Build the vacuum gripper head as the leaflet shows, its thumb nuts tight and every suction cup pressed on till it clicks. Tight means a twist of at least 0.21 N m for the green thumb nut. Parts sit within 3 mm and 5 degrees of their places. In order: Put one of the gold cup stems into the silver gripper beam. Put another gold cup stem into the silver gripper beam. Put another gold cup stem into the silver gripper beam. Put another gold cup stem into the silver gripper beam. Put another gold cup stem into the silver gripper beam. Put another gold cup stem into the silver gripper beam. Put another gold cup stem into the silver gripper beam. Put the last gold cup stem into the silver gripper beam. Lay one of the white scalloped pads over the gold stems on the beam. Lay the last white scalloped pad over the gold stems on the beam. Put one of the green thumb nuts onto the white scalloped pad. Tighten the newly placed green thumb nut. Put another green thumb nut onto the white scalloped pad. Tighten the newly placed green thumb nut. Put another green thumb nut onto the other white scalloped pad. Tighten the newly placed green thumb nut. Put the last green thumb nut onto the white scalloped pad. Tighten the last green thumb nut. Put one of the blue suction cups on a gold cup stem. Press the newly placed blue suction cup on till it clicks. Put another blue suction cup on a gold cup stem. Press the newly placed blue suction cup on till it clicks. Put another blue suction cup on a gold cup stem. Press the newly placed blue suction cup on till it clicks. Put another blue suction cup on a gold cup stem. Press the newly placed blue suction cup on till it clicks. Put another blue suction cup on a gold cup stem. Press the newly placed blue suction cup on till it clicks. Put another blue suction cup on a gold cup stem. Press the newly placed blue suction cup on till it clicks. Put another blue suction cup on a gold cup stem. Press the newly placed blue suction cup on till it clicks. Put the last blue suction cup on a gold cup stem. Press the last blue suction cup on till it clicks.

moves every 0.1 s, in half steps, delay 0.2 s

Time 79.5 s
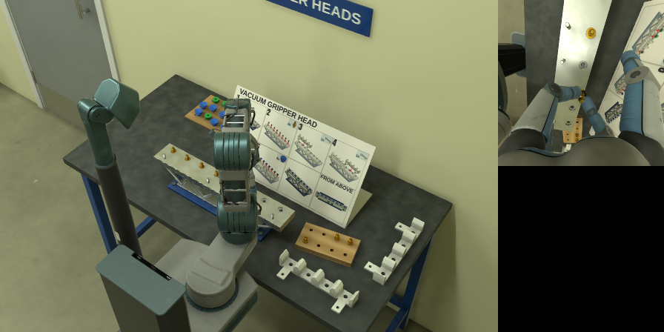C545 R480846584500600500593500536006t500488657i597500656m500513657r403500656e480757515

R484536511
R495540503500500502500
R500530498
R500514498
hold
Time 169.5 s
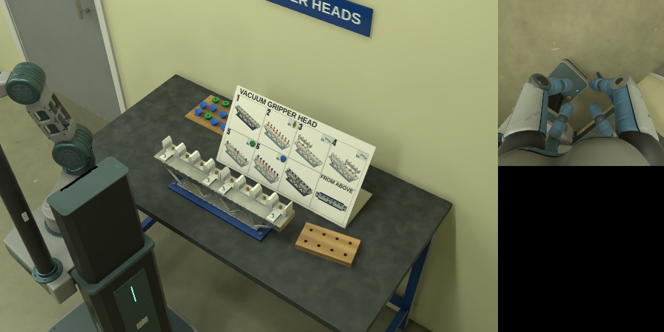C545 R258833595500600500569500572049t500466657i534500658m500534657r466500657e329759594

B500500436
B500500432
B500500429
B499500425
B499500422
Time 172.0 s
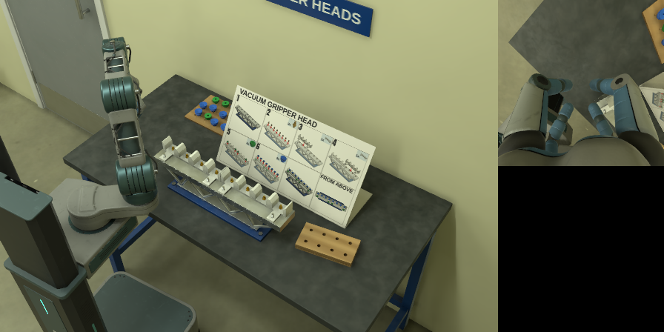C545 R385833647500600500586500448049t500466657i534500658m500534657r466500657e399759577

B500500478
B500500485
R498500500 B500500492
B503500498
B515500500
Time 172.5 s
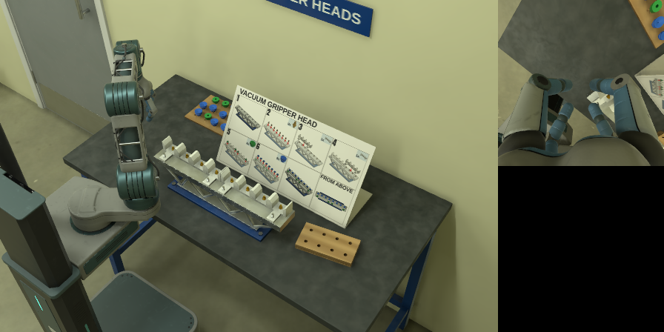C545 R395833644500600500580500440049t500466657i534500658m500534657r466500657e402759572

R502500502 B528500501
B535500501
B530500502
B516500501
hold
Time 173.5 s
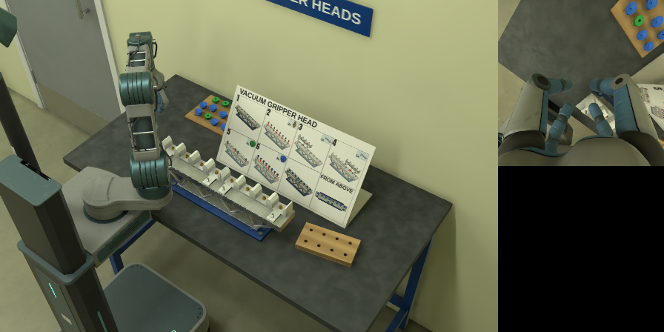C545 R404833655500600500580500440049t500466657i534500658m500534657r466500657e411759584

hold
R505502507500492500500
R512504512500484500500
R518506522500474500500
R523508527500466500500
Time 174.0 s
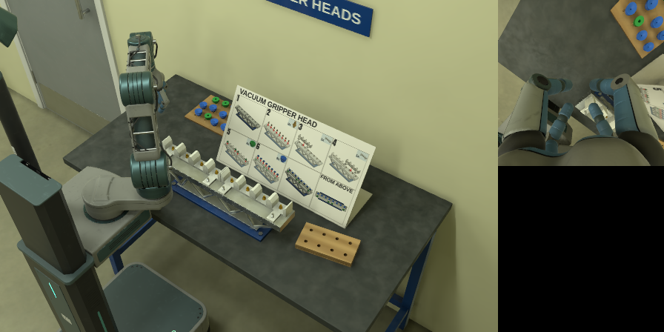C545 R404833655500600500581500441049t500466657i534500658m500534657r466500657e411759584

R525510529500462500500
R526512532500460500500
R526512532500460500500
R526512532502460498500
R525512529502462498500
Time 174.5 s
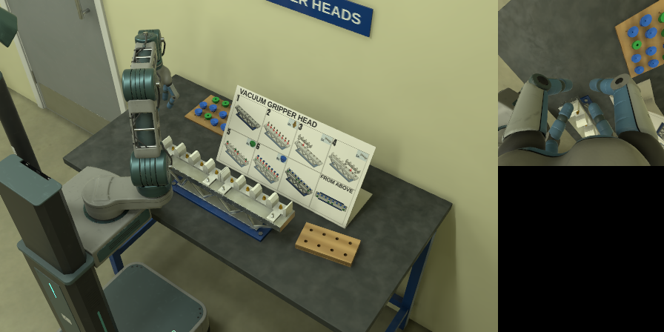C545 R410835662500600499595500468049t500466657i534500658m500534657r466500657e412761591

R525514529500462500500
R527518530500460500500
R526522532500460500500
R527524530500462498500
R527526530502462498500
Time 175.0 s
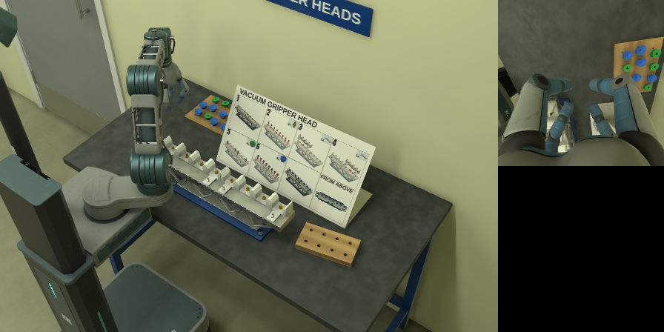C545 R417839670500600499600500504049t500466657i534500658m500534657r466500657e414764599

R527530528502460500500
R526530525500460500500
R525532527500462500500
R525532529500462500500i499500500
R525532527500460500500t500504499i493500498m500493498r507500498
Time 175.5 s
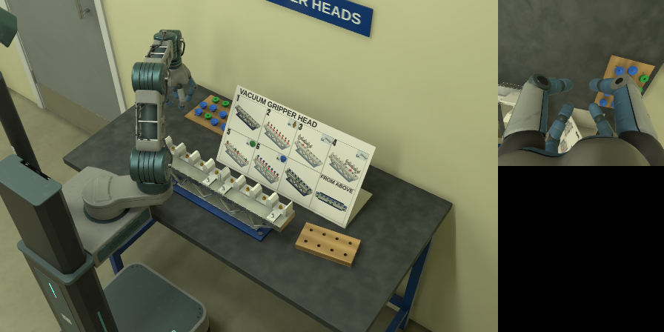C545 R424846677500600500592500539049t500466657i534500658m500534657r466500657e416768607

R528532526502460498500t500503500i497500500m500497500r503500500e511526527
R528532526502460498500t500505498i491500497m500491497r509500497
R528532526500462500500t500502501i497500501m500498501r502500501
R525532529500462500500t500499500i500500501m500501500r500500501
R525532529500460500500t500505498i492500497m500492497r508500497
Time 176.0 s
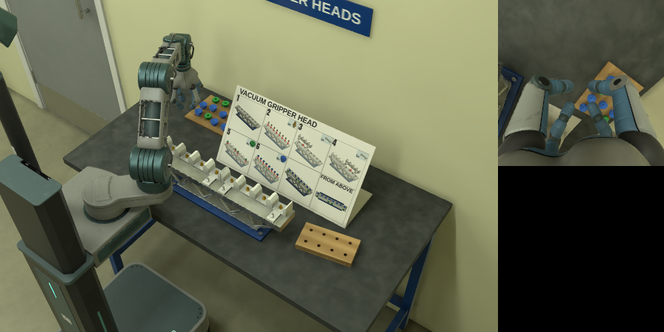C545 R431855684500600500572500569041t500470656i529500657m500530656r471500656e419774615

R525530527502460500500t500502501i500500501m500499501r500500501
R528532526502462500500t500505499i491500497m500492498r508500497
R525532527500462498500t500509496i485500493m500486494r515500493
R525532527500460498500t500501500i499500500m500499500r501500500
R525532527500460500500t500496502i508500503m500507503r493500503
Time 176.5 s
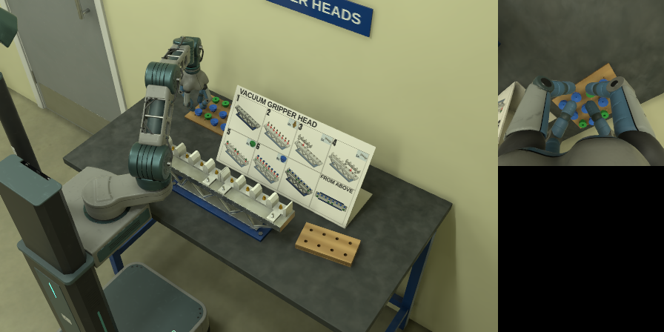C545 R438863692499600500544501590032t500474657i524500656m500524656r475500656e423780624

R526532525502462500500
R524530525502464498500i508500503
R520526522500468498500t500499501
R515520517500476500500
R512514512500484500500
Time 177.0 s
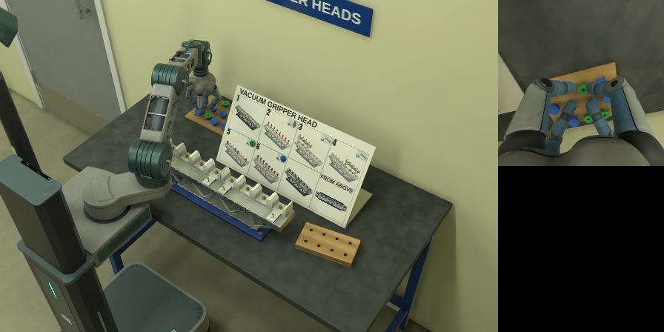C545 R444872699500600500510500600034t500473657i526500657m500526657r474500657e426788632

R507506505502490500500
Re505508497
hold
hold
hold
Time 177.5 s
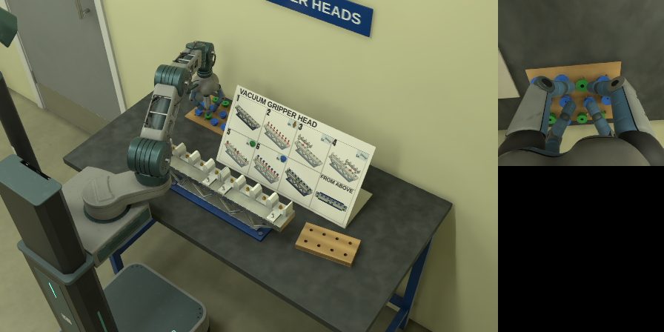C545 R447875701500600500495500600036t500472658i527500657m500527657r473500657e427792634

R496514501
R493528503
R493534503
R496528501
R498516500
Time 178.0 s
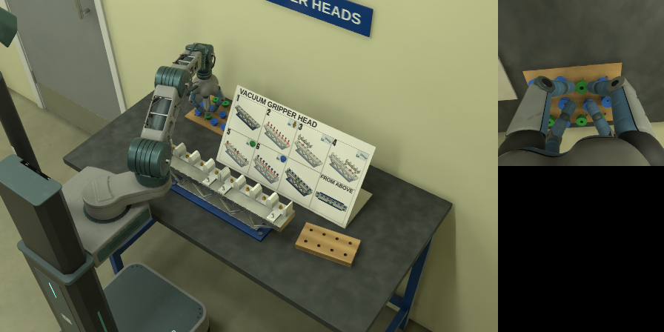C545 R446877702500600500496500600036t500472658i527500657m500527657r473500657e427793635

hold
hold
hold
R502508498
R502516500
R500520500
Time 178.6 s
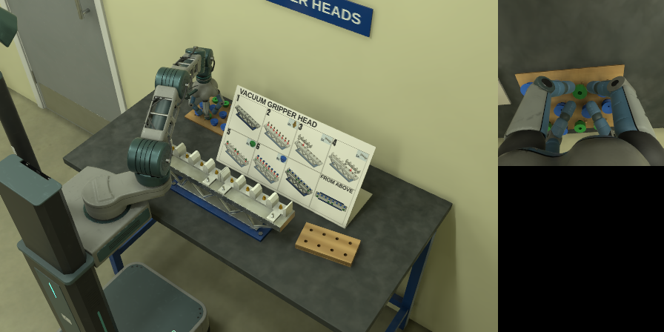C545 R446881702500600500496500600036t500472658i527500657m500527657r473500657e427794636

R500518500
R500512498
R500506500
hold
hold
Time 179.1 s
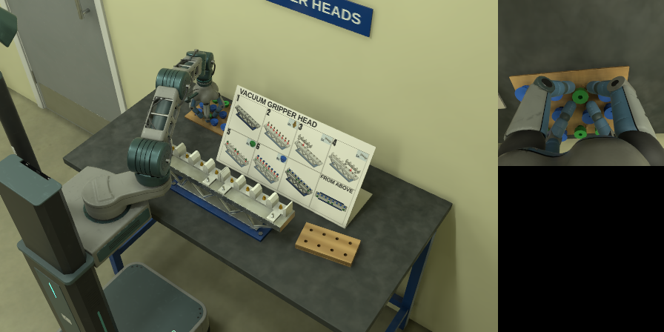C545 R446885702500600500496500600036t500472658i527500657m500527657r473500657e427796636

hold
Rt500505500i495500500m500496500r504500500
hold
Rt500505500i495500500m500496500
Rt500506500i495500500m500496501r504500501
Rt500506500i495500500m500496501r504500501
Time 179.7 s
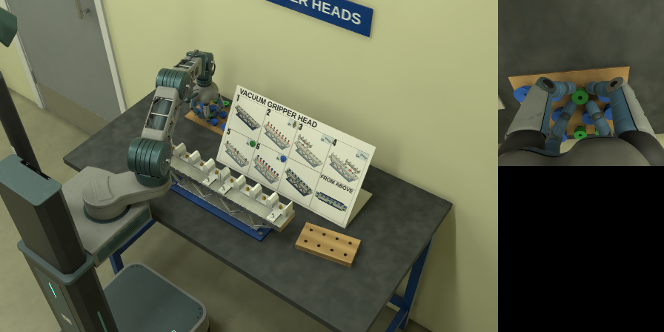C545 R446886702500600500496500600030t500476658i524500658m500525657r476500657e427796637

Rt500501500i499500500m500499500r501500500
Rt500505497i492500496m500493496r507500496
Rt500509494i486500492m500486492r514500492
Rt500513493i481500490m500481490r518500490
Rt500512494m500482491r517500491
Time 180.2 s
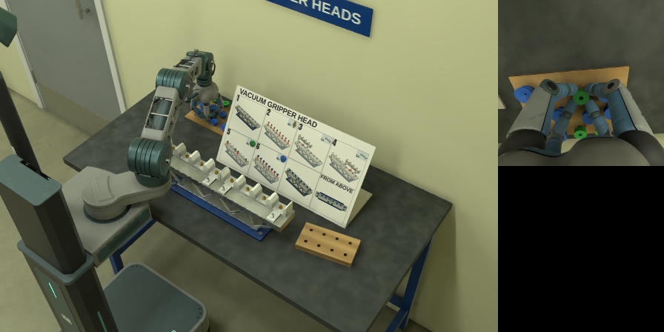C545 R446886702500600500496500600025t500479658i522500658m500523658r478500658e427796636

hold
Ri483500491
Rt500511495
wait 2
R500482500
R500464500
R498456498
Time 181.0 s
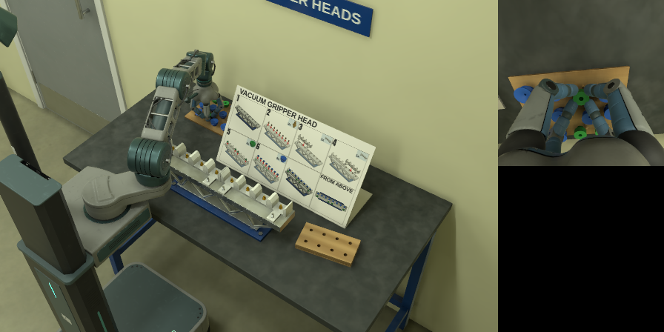C545 R446885702500600500496500600022t500480657i520500657m500521657r479500657e427796636

R497458493498498500500
R492462490498486500500
R487464485500476500500
R484466479500468500500
R481464474500464500500
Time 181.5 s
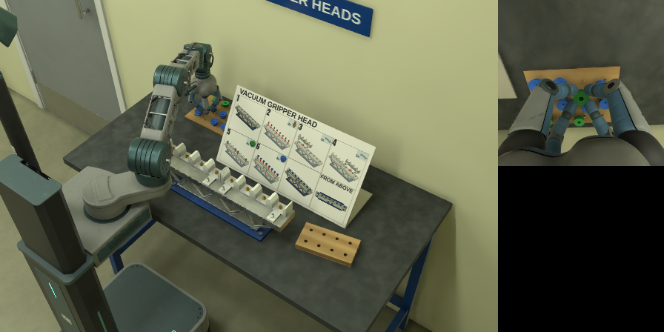C545 R444875701500600500489500599022t500480657i520500657m500521657r479500657e426791634

R477462473500460500500e490476466
R477460471500460500500
R477460469498462500500
R477460471498462500500
R477462473498460500500
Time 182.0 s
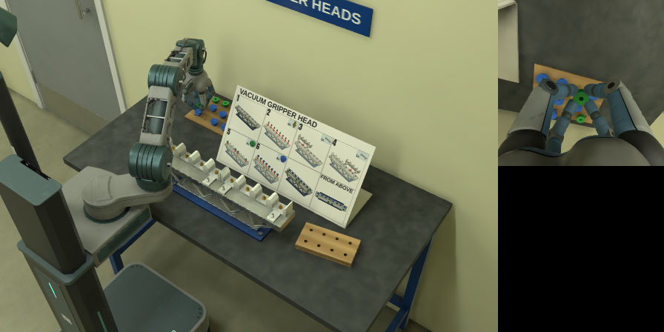C545 R439865693500600501457500590022t500480657i520500657m500521657r479500657e424784626

R477460473500460502500
R477462471500462502500
R477462471500462500500
R477466469498462500500
R478468467498460500500
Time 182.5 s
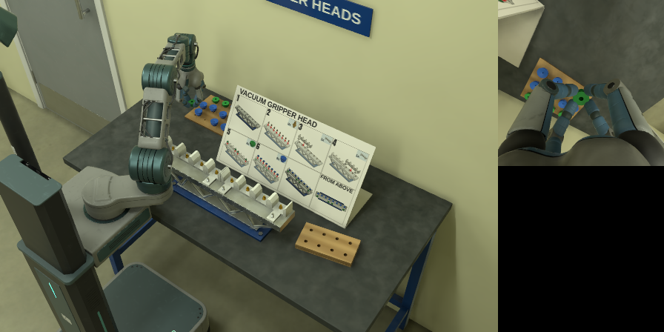C545 R433855686500600501428500569022t500480657i520500657m500521657r479500657e421777617

R480474466498460500500
R481476464500462500500
R481480462500462502500
R483484462500462502500
R483488460498460500500
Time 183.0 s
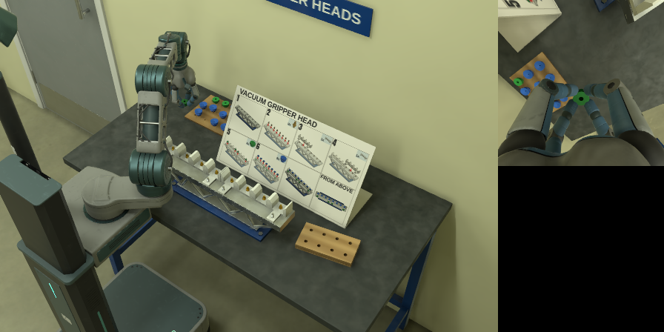C545 R428848677501600500408500540022t500480657i520500657m500521657r479500657e418770608

R482490458498460500500
R480492455498462500500e492490458
R482492456500462500500
R482494456500462502500
R480494455500462502500
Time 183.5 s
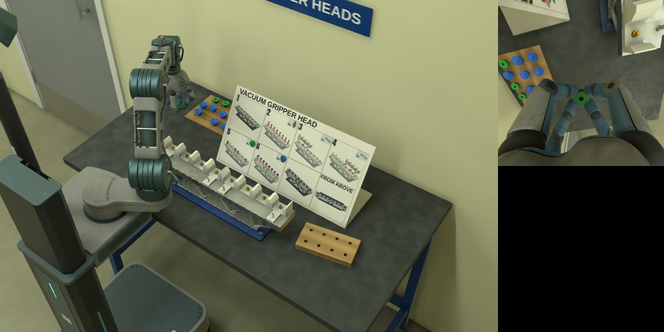C545 R423845666501600500400501505022t500480657i520500657m500521657r479500657e416766597

R482494456498460500500
R482492456498460500500
R482492458498462500500
R482494456500462500500
R480494455500462500500
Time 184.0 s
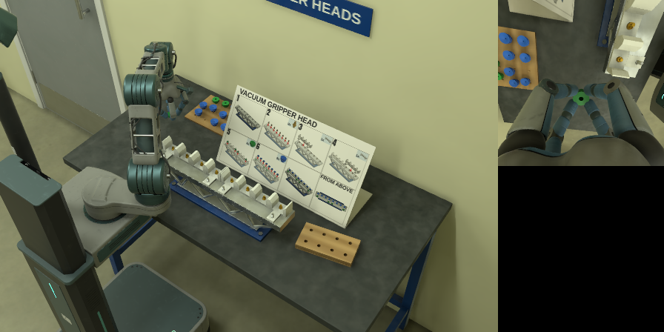C545 R418843655500600500405500469022t500480657i520500657m500521657r479500657e414762585

R480494455500460502500
R482494456498460502500
R484494456498462500500
R486496455498462500500
R489498453500462500500
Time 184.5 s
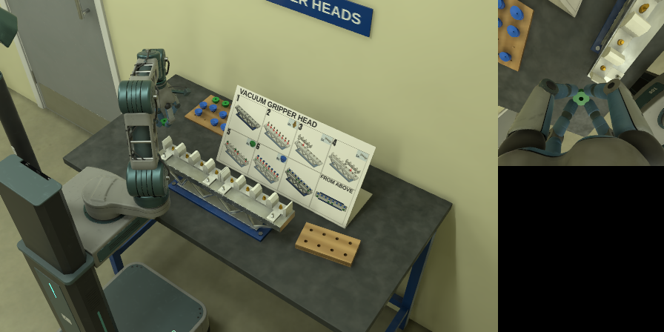C545 R413842643500600500422500438022t500480657i520500657m500521657r479500657e412759574

R495502444500460500500
R498506435498462502500
R503510431498464502500
R506512438500466500500
R506518456500476500500
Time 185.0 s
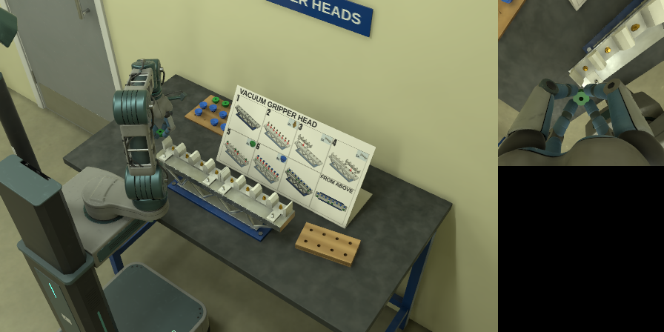C545 R411842628500600500448500415022t500480657i520500657m500521657r479500657e411757561

R503522476498488500500
R502516492498496500500
R500506498
hold
hold
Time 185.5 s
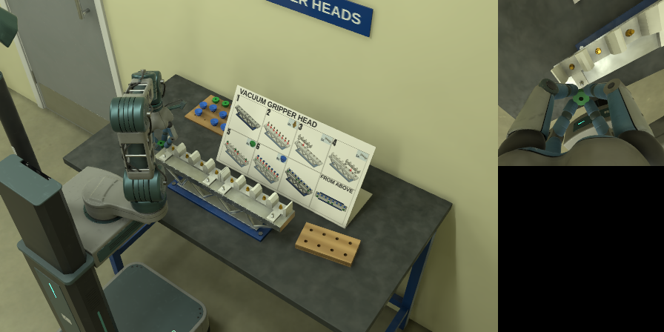C545 R412846620501600500461500408022t500480657i520500657m500521657r479500657e410757553

hold
R502512500
R506524499e492500511
R506528499
R502524498
R502520500
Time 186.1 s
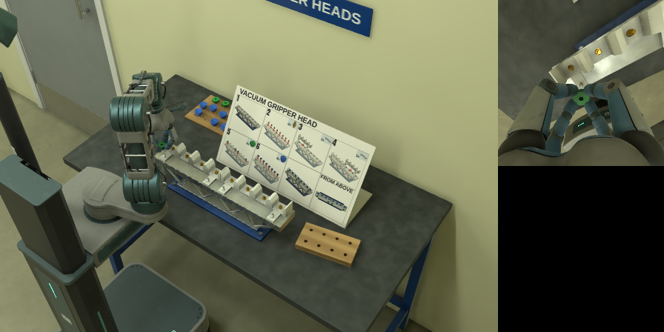C545 R413849620501600500461500408022t500480657i520500657m500521657r479500657e409757554

R502516500
R500510498t500510496i483501492m500482491r517501492
hold
R500500500
hold
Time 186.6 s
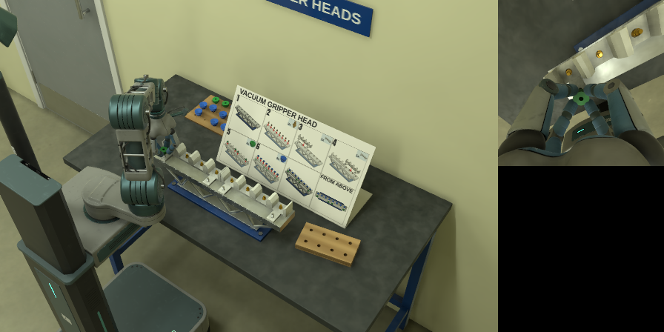C545 R413854620501600500461500408022t500480657i520500657m500521657r479500657e409757556

hold
R498502502
hold
R498504502
R500506502
R500506502
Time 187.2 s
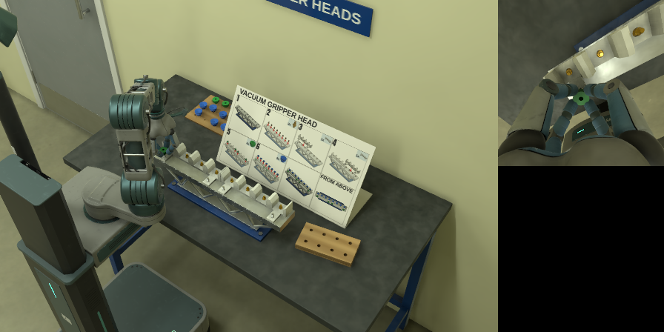C545 R413854620501600500461500408022t500480657i520500657m500521657r479500657e409757556

R500506500
hold
hold
hold
hold
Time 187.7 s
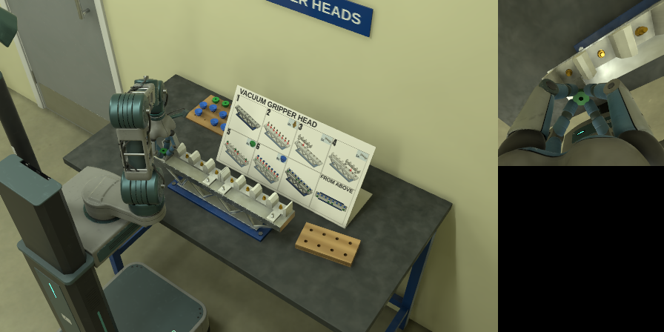C545 R413855620501600500461500408022t500480657i520500657m500521657r479500657e409757557

R500502500500502500500
R500502500500516500500
R500502500500530500500
R500500500500538500500
R500500500500540500500
R500500500500538500500
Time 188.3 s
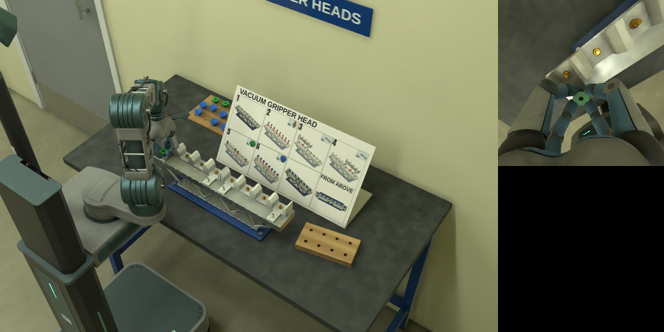C545 R413856620501600500448500414022t500480657i520500657m500521657r479500657e409757557

R500500500500538500500
R500500498500538500500
R500500498500540500500
R500500498500540500500
R500502500500538500500
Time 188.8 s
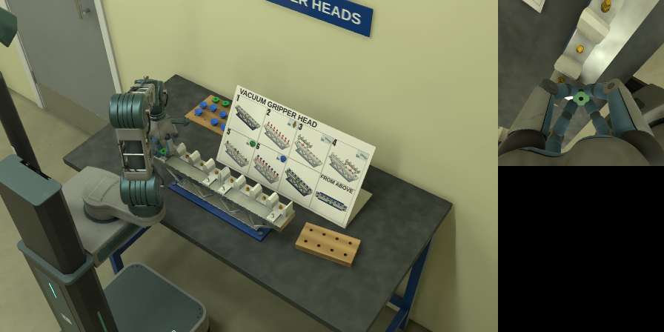C545 R413856620501600500422500438022t500480657i520500657m500521657r479500657e409757557

R500502500500538500500
R500500498500538500500
R500498498500538500500
R498500500500538500500e491504496
R500500500500540500500
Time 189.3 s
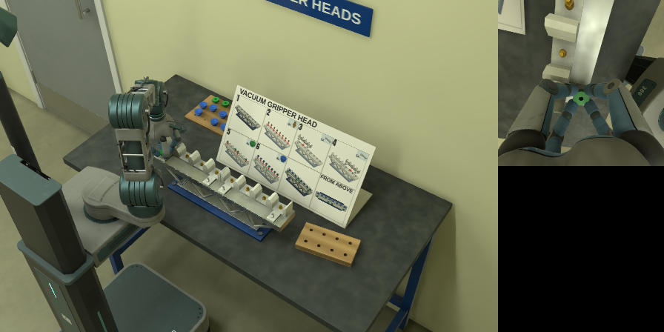C545 R413856620500600500405500469022t500480657i520500657m500521657r479500657e409757556

R500500498500540500500
R500502498500538502500
R500502498500538502500
R500500498500538500500
R500500498500540500500
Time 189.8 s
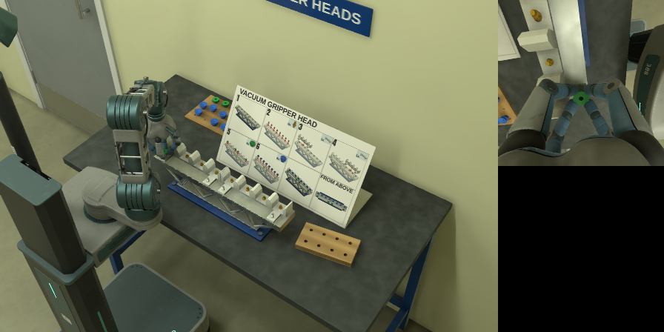C545 R413856620500600500400500504022t500480657i520500657m500521657r479500657e407758556

R498500498500540500500
R498500498500536500500
R498500498500522500500
hold
hold
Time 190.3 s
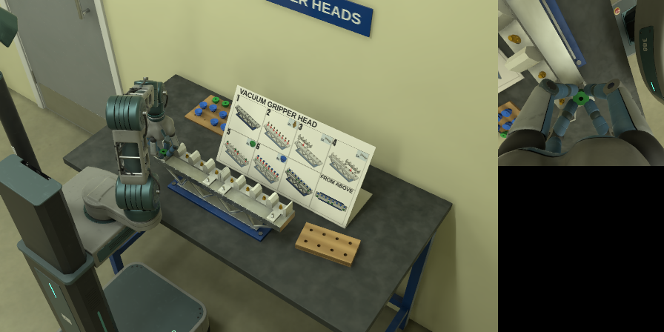C545 R413856620500600500407500537022t500480657i520500657m500521657r479500657e407758556

R500502498
R500504498
hold
R498504498
R498504498
hold
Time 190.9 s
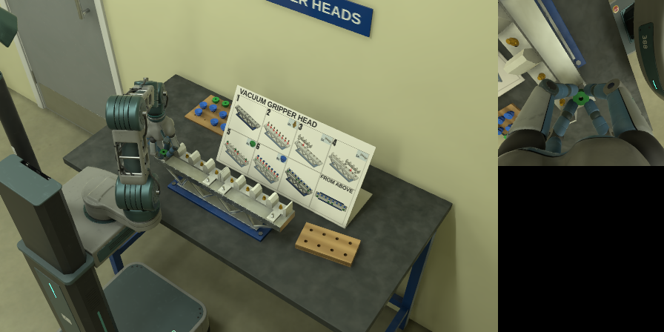C545 R413856620500600500408500539022t500480657i520500657m500521657r479500657e407758556

hold
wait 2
R498502498
R498504498
R498506498m500482490r518501490
R499506496
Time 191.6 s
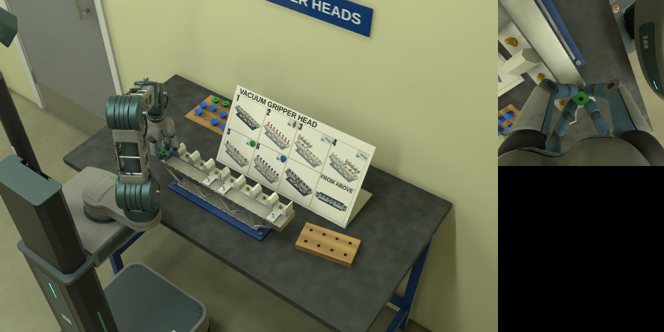C545 R413857620500600501408500539022t500480657i520500657m500521657r478500657e407758556

hold
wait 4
R498506498498512500500
R498506498498526500500
R496506497500530502500
R497506495500530502500
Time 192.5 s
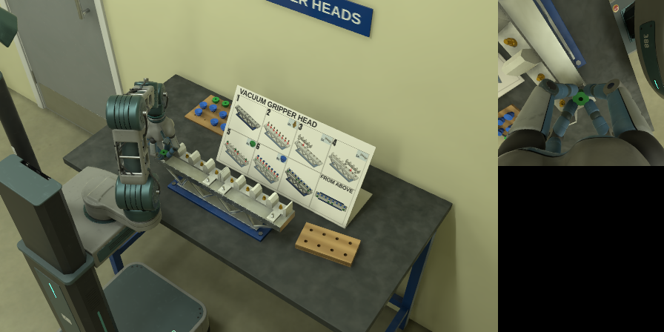C545 R413857620501600500409500542022t500480657i520500657m500521656r479500657e407758556

R497506495500530500500
R496506497498530500500
R497506495500518500500i484500492m499483491r518500491
R497506495500506502500
hold
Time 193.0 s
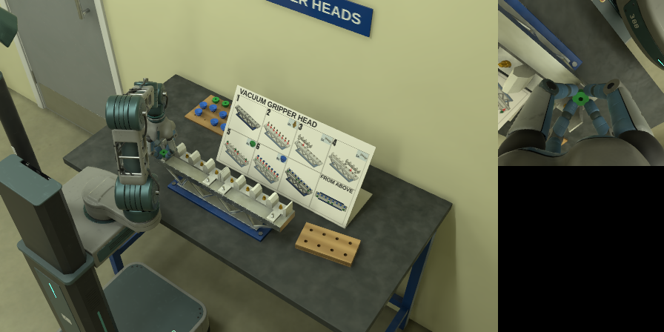C545 R413857620501600500425500566022t500480657i520500657m500521656r478500657e407758556

hold
hold
R496502499t500505498i492500496m499491496r509500496
R498500500t500501500i501500500m500500499r501500500
R498498502t500498500i502500500m500502500r498500500
R498494502t500496500i504500500m500504500r496500500
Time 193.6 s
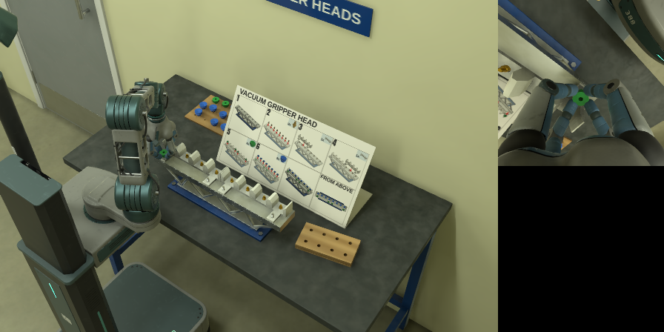C545 R413857620500600500427500568022t500480657i520500657m500521656r478500657e407758556

R498488502t500493500i506500500m500506501r494500500
R500482502t500493500i506500500r494500500
R500484502t500496499m500502500r498500500
R500490502t500499499m500501500
R500494500t500501500r501500500
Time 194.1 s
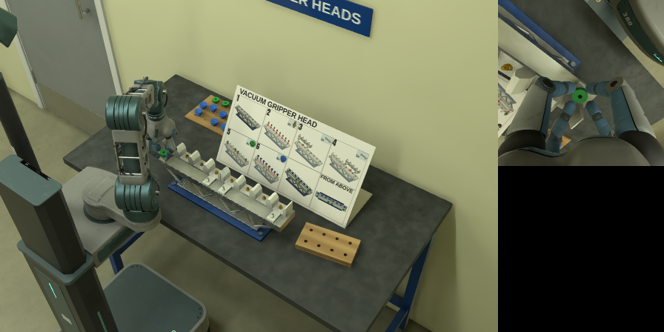C545 R412855620500600500427500568036t500473658i526500657m500527657r472500657e407758556

hold
hold
hold
R500498500
R502494500500496500500t500506500i495500500m500495500r505500500
R502494500500478500500t500512500i489500500m500489500r511500500
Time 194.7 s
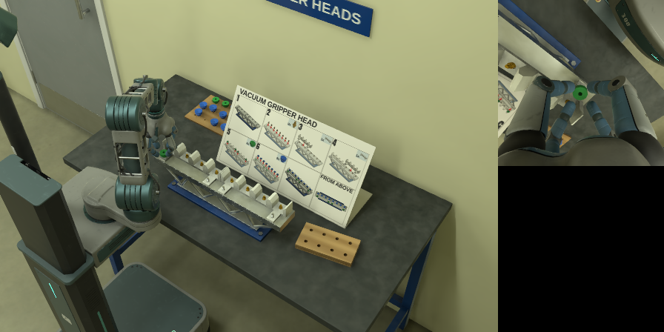C545 R412853620500600500426500568037t500472658i528500657m500528657r472500657e407758555

R500498502500454500500t500512500i489500500m500489500r511500500
R500500500500428500500t500506500i489500500m500489500r511500500
R500500500500410500500t500505500i495500500m500495500r505500500
R500500500500402498500i496500500m500496500r504500500
R500500500500398498500t500505498i495500497m500495497r505500497
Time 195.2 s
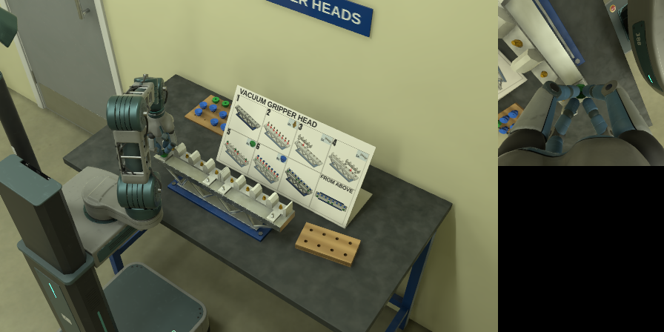C545 R413852620500600500406500534013t500484658i516500657m500516657r484500657e408757555

R500500500500398500500t500501500i499500500m500499500r501500500
R500500500500398500500i499500500r501500500
R500500500500398500500m500500501r500500501
R500500500500402500500m500500501
R500500500498418500500
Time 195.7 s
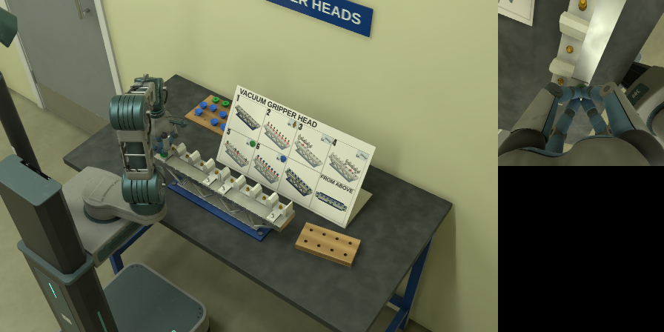C545 R413852620500600500416500446008t500487658i513500657m500514657r487500657e410757555

R500500500500438498500
R500506500500466498500
R500510500500488500500
R500514500
R500514500
